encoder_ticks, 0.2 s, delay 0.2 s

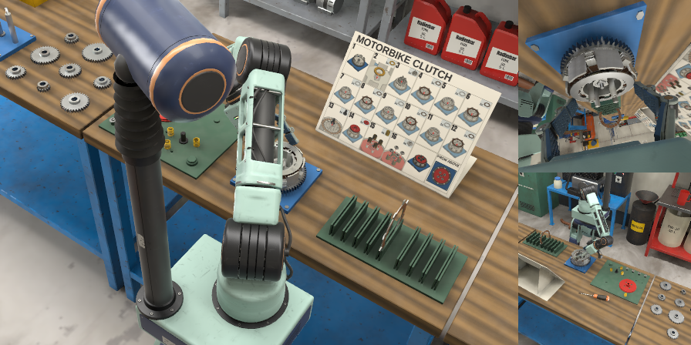R joints -30 57 21 78 -46 89 -25, 469 204 969, 0 -71 -71, 100 1 0, 120. Torso joints 430. Base. Camera -551 -352 2113, 59 36 -72, 56 -83 5
1708,2698,2281,2934,1526,3060,1765,120,430,0,0,2048

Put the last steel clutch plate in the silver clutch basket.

1707,2702,2280,2935,1525,3056,1767,110,430,0,0,2048
